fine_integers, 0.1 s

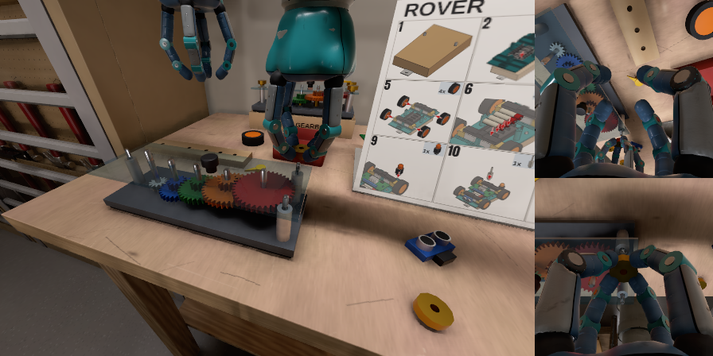R 370 97 101, -1 0 -100, -60 -80 1, 18, tips 0 -16 123, 16 0 123, 0 15 123, -16 0 123. L 426 284 173, 0 0 -100, 86 50 0, 36, tips 0 25 123, 24 0 123, 0 -25 123, -25 0 123. Base. Head 26 33. Camera 157 39 197, 75 37 -55, 44 -90 0
36978,9663,10111,29780,-9894,-86,1810,0,-1627,12264,1602,0,12258,0,1522,12282,-1556,0,12315,42642,28385,17341,-15618,-27215,-1,3621,0,2480,12348,2440,0,12319,0,-2481,12320,-2465,0,12298,0,0,0,4544,5769

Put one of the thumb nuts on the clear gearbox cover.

37086,9780,9967,29779,-9900,-85,368,0,15,11342,-713,0,10844,0,-877,10770,967,0,10758,42638,28394,17341,-15619,-27216,-3,3625,0,2489,12347,2451,0,12290,0,-2492,12315,-2422,0,12300,4,2,-5,4541,5769
